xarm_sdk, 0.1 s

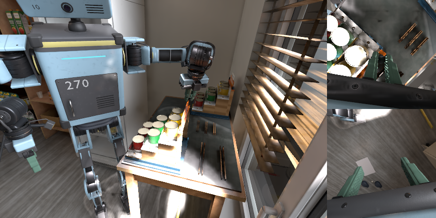R 298 -247 109, 0 1 -100, 97 25 0, 77. L 357 388 256, -29 8 -95, 25 97 1, 15. Base. Camera 891 -49 551, -77 44 -46, 48 87 2
right.set_servo_cartesian([298.1, -246.8, 108.5, 180.0, -0.4, 104.4])
right.set_gripper_position(593)
left.set_servo_cartesian([357.0, 387.9, 255.6, 179.5, -17.7, 165.6])
left.set_gripper_position(114)
base.move(0.0, 0.0, 0.0)

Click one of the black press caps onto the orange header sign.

right.set_servo_cartesian([298.1, -246.7, 108.1, 180.0, -0.4, 104.4])
left.set_servo_cartesian([357.0, 387.9, 251.1, 179.6, -17.8, 165.6])
left.set_gripper_position(1)
base.move(0.0, 0.2, 0.0)
